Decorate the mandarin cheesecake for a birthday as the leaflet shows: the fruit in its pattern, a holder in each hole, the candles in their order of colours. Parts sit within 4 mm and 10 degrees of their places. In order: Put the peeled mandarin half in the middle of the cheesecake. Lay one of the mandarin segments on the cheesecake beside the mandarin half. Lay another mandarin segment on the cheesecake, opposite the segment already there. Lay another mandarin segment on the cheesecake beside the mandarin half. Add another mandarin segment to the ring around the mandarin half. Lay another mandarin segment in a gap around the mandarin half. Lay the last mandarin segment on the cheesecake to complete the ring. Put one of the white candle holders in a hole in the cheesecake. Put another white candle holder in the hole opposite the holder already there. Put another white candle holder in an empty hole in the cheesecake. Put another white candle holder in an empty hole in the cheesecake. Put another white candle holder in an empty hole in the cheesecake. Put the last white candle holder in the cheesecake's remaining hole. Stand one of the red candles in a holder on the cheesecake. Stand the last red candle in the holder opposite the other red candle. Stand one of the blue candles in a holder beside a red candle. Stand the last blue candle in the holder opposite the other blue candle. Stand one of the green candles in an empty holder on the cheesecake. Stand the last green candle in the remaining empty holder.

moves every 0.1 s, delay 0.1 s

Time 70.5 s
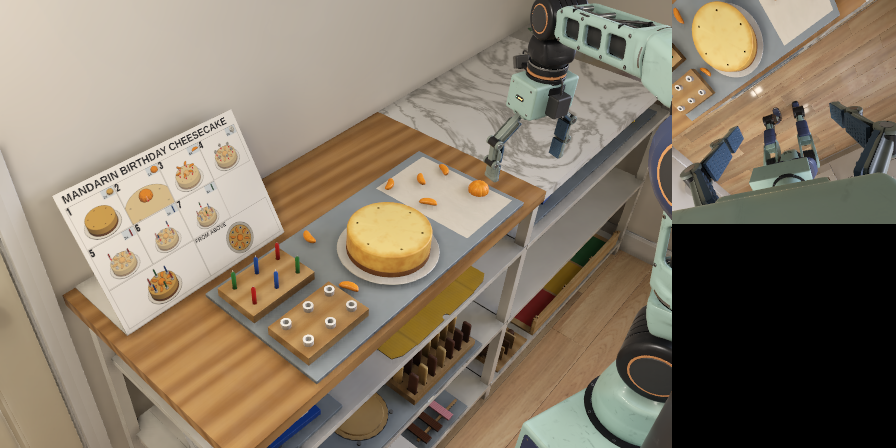C541 R586674496501600499588500548138e609596411

hold
B504498505
B514493517
B527486532
B539480545
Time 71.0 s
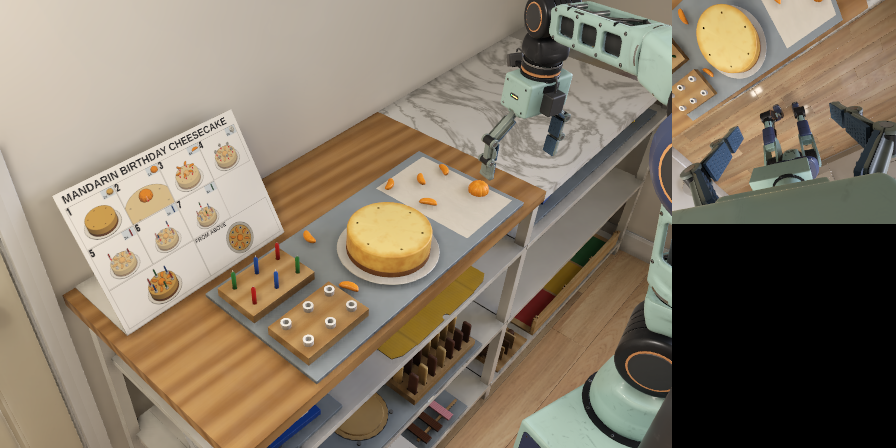C541 R584674497501600499587500550138e609596414

B548477556
B552476560
B551476560
B546478554
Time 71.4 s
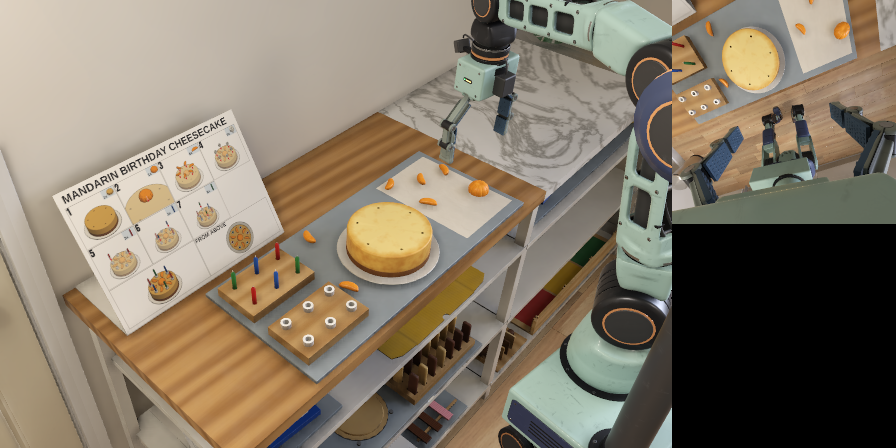C541 R563674514501600499576500565138e604596433

B536482543
B524488529
B510495512
hold
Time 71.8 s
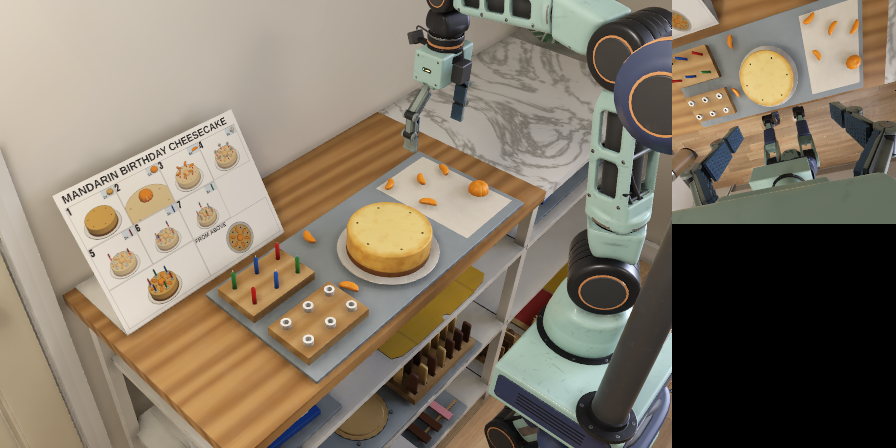C541 R548674523502600499568500573138e597596449

hold
hold
hold
hold
R504503506500500500460
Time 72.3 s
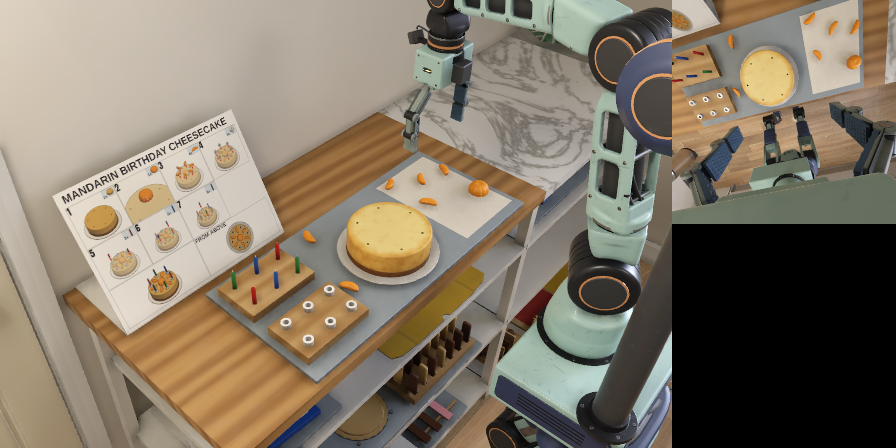C541 R549674522501600499568500573138e597596449

R510507514500500500460
R517513524500500500460
R523518531500500500460
R527521534500500500461
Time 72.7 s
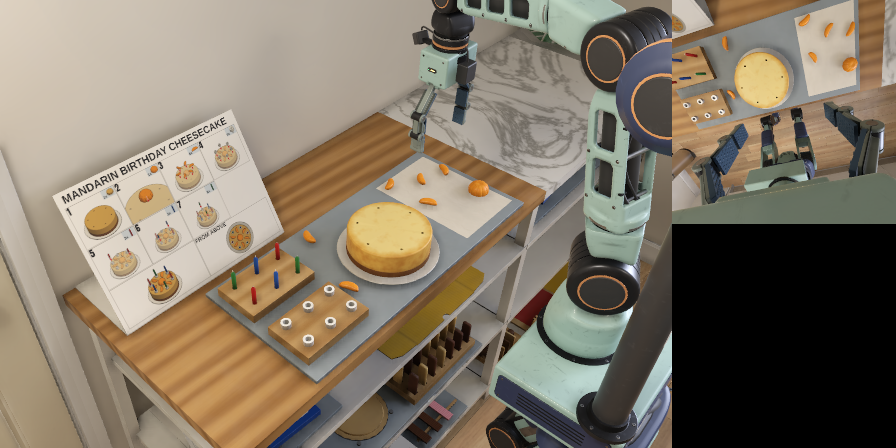C541 R553677528501600499568500573119e594597451

R527521535
R527520535
R528520535
R528520535
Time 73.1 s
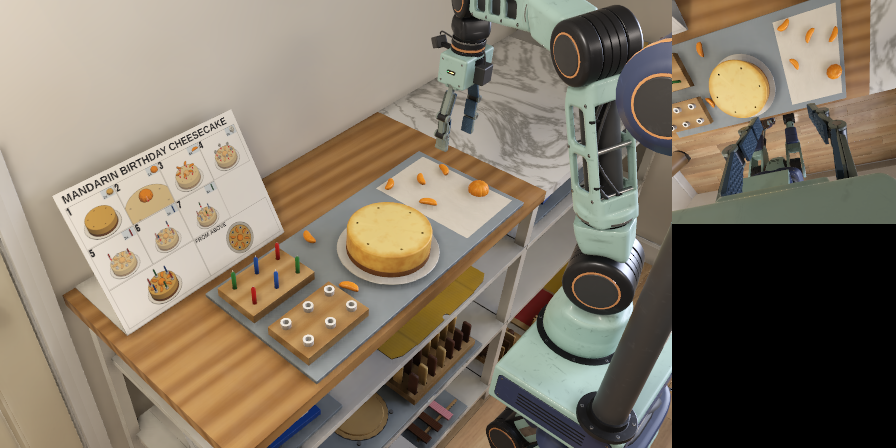C541 R564686543501600498568500573080e586600460

R527520534
R526522535
R525525534
R523530530
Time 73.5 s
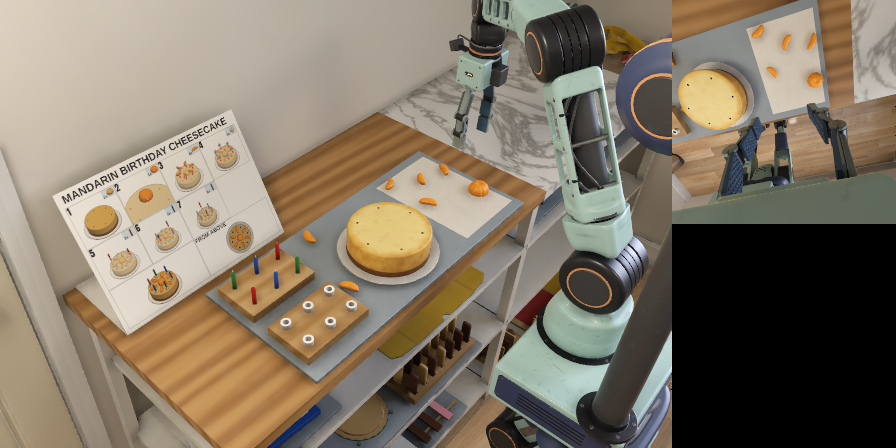C541 R576695558501600498568500573080e581606473

R521533527e493518529
R520536524
R517537521
R513535516
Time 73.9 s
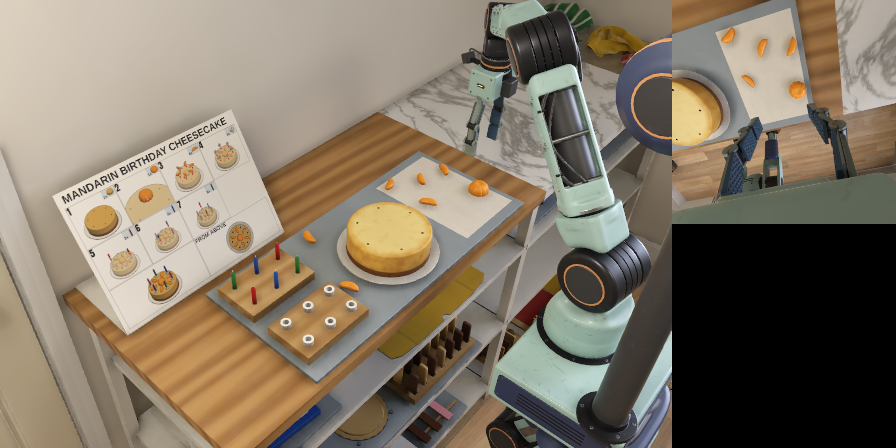C541 R586710570501600498568501573080e578614487

R509531512
R506525508
R504517505
R502509502
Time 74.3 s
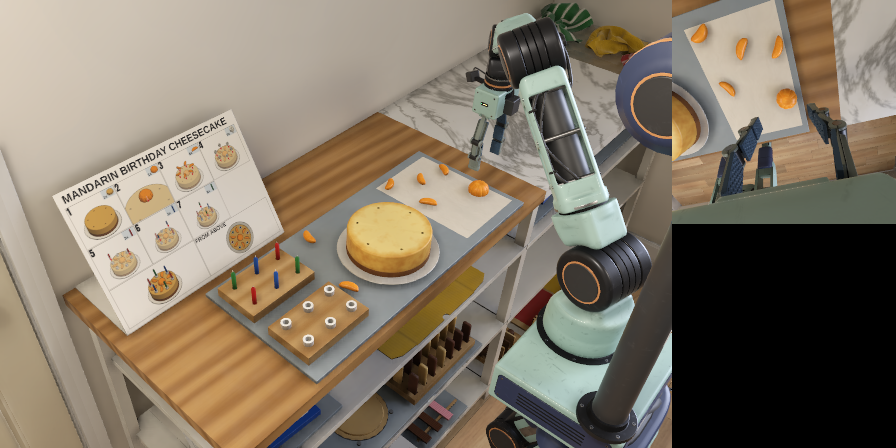C541 R591723576501600498568500573080e578620496

hold
hold
hold
R499504501500500500486
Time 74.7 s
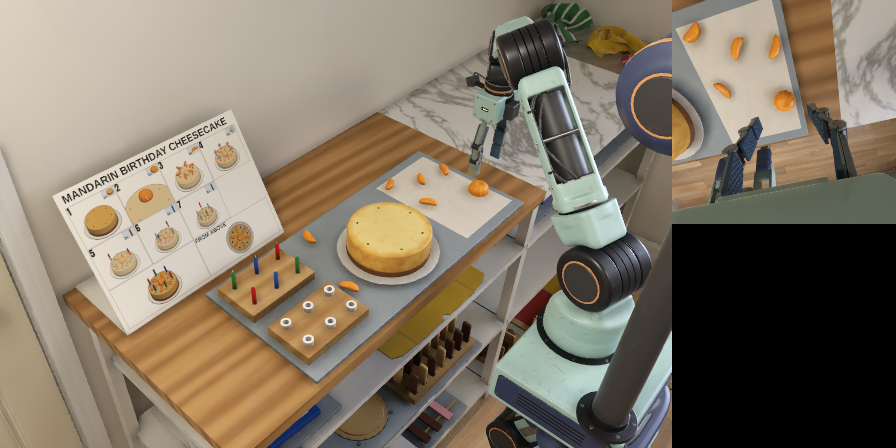C541 R591725576501600499568500573080e578621497

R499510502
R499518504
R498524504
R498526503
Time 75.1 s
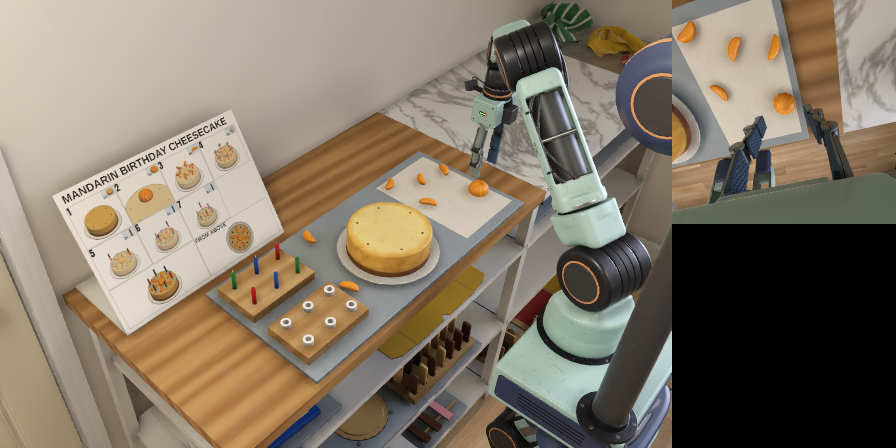C541 R591730577501600499568500573066e578623499

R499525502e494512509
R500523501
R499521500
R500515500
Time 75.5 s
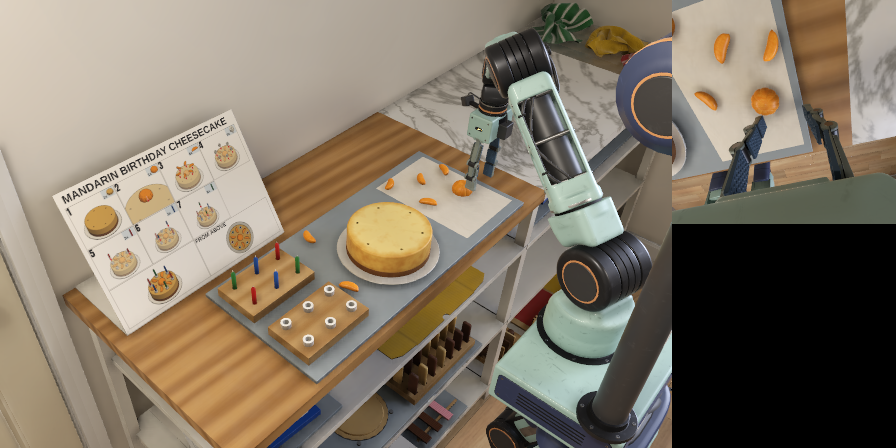C541 R590741578501600499568500573066e576629503

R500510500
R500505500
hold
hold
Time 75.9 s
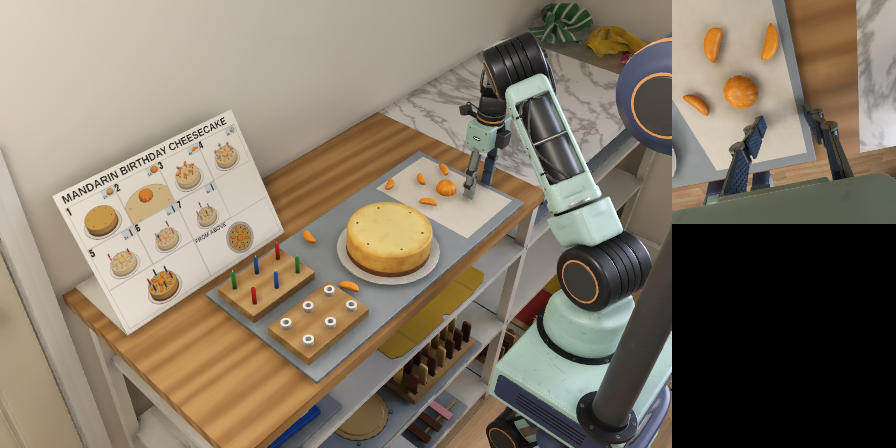C541 R590746578501600499568500573066e575631505

hold
hold
R500492500
R499483500
R494472500
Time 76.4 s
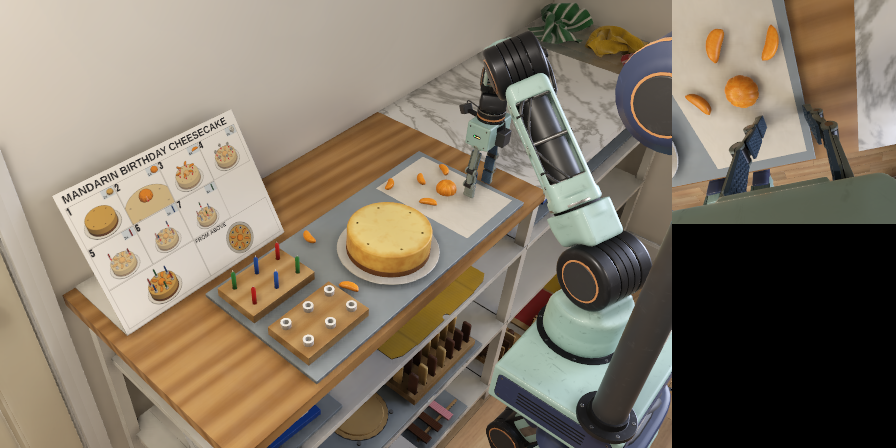C541 R590743578501600499568500573066e576630504

R486467500
R473474500
R464487500
R462499500
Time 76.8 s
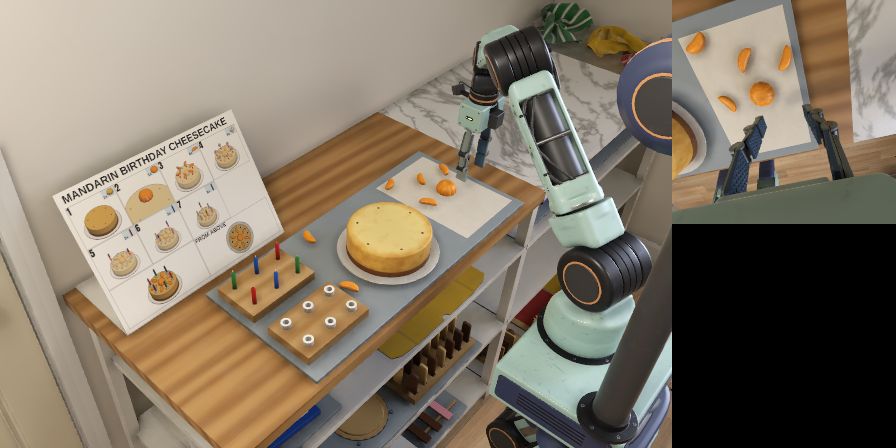C541 R582732578501600499568500573066e574625499

R468506500
R480510500
R492512500
R498508500
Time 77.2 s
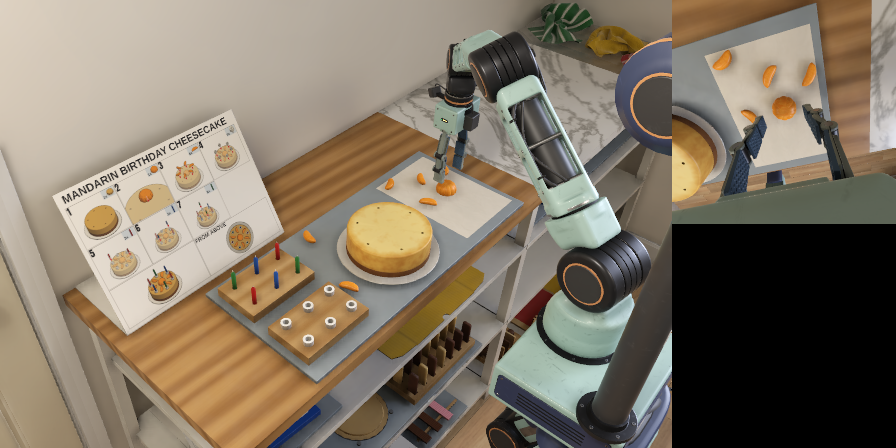C541 R570734578502600499568500573066e569628498

hold
R500500500
hold
R500501500
R501505500e496504500
